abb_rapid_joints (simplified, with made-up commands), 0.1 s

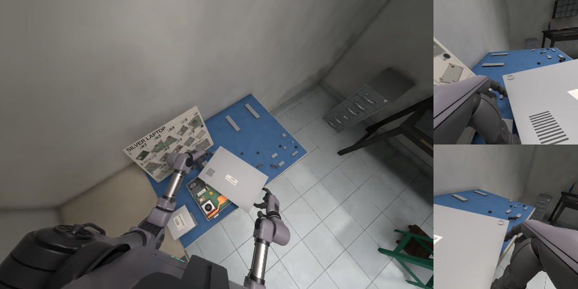R joints -31 -5 109 9 -36 21, 308 -201 858, 14 42 -89, 93 -37 -2, 56, tips 15 -2 124, 25 95 125, 5 44 74, -11 40 66, -27 38 60. L joints -9 -2 97 31 -58 -11, 403 148 858, -11 -44 -89, -98 18 3, 57, tips 15 2 124, 25 -95 126, 5 -44 74, -11 -40 66, -27 -38 59. Torso joints 623. Base. Head 19 69. Camera 213 18 1710, 34 12 -93, 32 -95 0
T_ROB_R: MoveAbsJ [-31.4,-5.4,109.4,9.1,-36.1,20.9], v10, fine, tool0;
T_ROB_R: g_MoveTo 56.3;
T_ROB_R: Set_thumb [14.9,-2.3,124.3];
T_ROB_R: Set_index [24.9,94.6,125.3];
T_ROB_R: Set_middle [5.0,43.5,74.1];
T_ROB_R: Set_ring [-11.3,40.2,65.9];
T_ROB_R: Set_little [-27.1,37.8,59.6];
T_ROB_L: MoveAbsJ [-8.9,-1.9,97.5,30.7,-58.4,-11.0], v10, fine, tool0;
T_ROB_L: g_MoveTo 56.7;
T_ROB_L: Set_thumb [15.1,2.4,124.4];
T_ROB_L: Set_index [24.9,-95.2,125.7];
T_ROB_L: Set_middle [5.0,-43.5,74.3];
T_ROB_L: Set_ring [-11.3,-40.2,65.8];
T_ROB_L: Set_little [-27.1,-37.7,59.0];
Set_torso [622.9];
Set_base [0.0,0.0,0.0];
Set_head [18.8,68.7];

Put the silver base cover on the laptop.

T_ROB_R: MoveAbsJ [-31.4,-5.6,109.4,9.2,-36.0,20.7], v20, fine, tool0;
T_ROB_R: g_MoveTo 56.7;
T_ROB_R: Set_thumb [16.3,-2.4,124.3];
T_ROB_R: Set_index [25.0,94.4,125.6];
T_ROB_R: Set_middle [5.0,43.4,73.9];
T_ROB_R: Set_ring [-11.4,40.4,65.8];
T_ROB_R: Set_little [-27.1,38.0,59.3];
T_ROB_L: MoveAbsJ [-9.0,-2.1,97.5,30.6,-58.4,-10.8], v20, fine, tool0;
T_ROB_L: g_MoveTo 56.4;
T_ROB_L: Set_thumb [17.2,1.4,125.3];
T_ROB_L: Set_index [24.8,-95.5,125.7];
T_ROB_L: Set_middle [5.0,-43.5,74.4];
T_ROB_L: Set_ring [-11.5,-40.2,65.9];
T_ROB_L: Set_little [-27.3,-37.6,59.1];
Set_base [-0.4,-3.0,0.6];
